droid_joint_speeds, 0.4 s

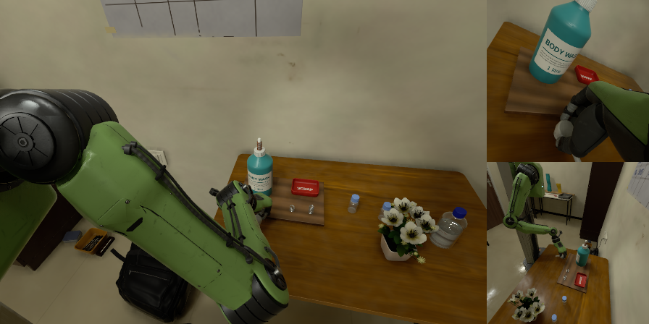R joints -23 37 106 -62 68, 347 -409 51, 0 0 -100, 69 -72 0, 24, tips 16 26 124, 24 65 126, 6 65 125, -10 43 55. Torso joints 765. Base. Camera -200 -377 729, 78 0 -62, -6 -100 -6

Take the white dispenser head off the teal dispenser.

[0.01, -0.05, -0.12, 0.17, -0.12, 0.91, 0.000, 0.000, 0.000, 0.000, 0.000, 0.000, 0.000, 0.000, 0.000, 0.000, 0.000, 0.000, 0.000, 0.000, 0.000, 0.000]
